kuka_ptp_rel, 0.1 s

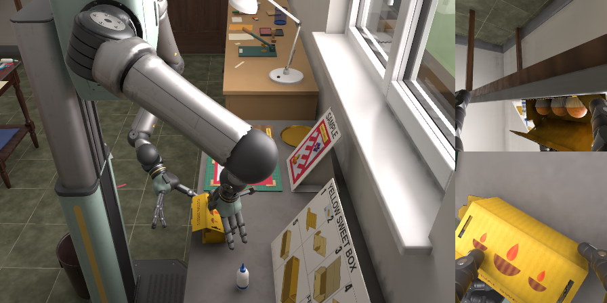R joints 66 32 -126 104 -30 -13 -149, 291 -69 64, -16 34 -93, 47 -80 -38, 102, tips 0 -61 145, 23 102 129, 0 59 147, -23 102 129. L joints 12 30 -125 83 57 -9 -65, 165 13 9, 52 -67 -54, 83 54 13, 126, tips 0 75 145, 23 -103 129, 0 -74 147, -23 -103 129. Torso joints 880. Base. Camera 294 -985 963, 2 81 -58, 100 -3 -1

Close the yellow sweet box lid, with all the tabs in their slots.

R: GRIP(100.7)
L: PTP_REL {A1 0.49, A2 0.28, A3 0.27, A4 0.63, A5 -0.54, A6 -0.22, A7 -0.06}
L: GRIP(125.8)
